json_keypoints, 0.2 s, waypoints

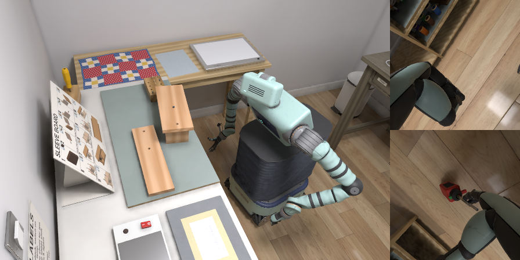R 206 -442 220, 97 -19 -17, -17 3 -98, 81, tips 13 -31 88, 18 110 90, 3 110 91. L 264 319 339, -28 12 -95, -88 38 30, 0, tips 18 -37 68, 15 -39 104, 5 -37 62. Base. Camera 1152 751 1867, -40 -59 -70, -85 53 5
{"right": {"points": [90.5, -419.9, 240.6, 215.1, -443.8, 269.4, 197.9, -440.9, 170.3], "thumb": [12.9, -30.9, 88.5], "index": [18.2, 110.5, 89.7], "middle": [3.3, 110.2, 90.9]}, "left": {"points": [297.6, 305.3, 453.4, 255.6, 323.1, 341.9, 273.1, 315.5, 335.9], "thumb": [18.0, -36.9, 67.6], "index": [14.7, -38.7, 104.1], "middle": [4.8, -36.9, 62.4]}, "base": [0.0, 0.0, 0.000]}

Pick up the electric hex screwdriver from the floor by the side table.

{"right": {"points": [94.7, -420.8, 243.6, 218.9, -446.9, 272.2, 201.7, -443.6, 173.2], "thumb": [12.9, -30.9, 88.4], "index": [18.0, 110.1, 90.0], "middle": [3.3, 110.2, 91.9]}, "left": {"points": [297.6, 305.6, 453.2, 255.7, 323.2, 341.8, 273.2, 315.7, 335.8], "thumb": [18.0, -37.2, 67.7], "index": [14.0, -39.7, 104.4], "middle": [4.9, -36.9, 62.3]}, "base": [0.2, -0.2, 0.000]}
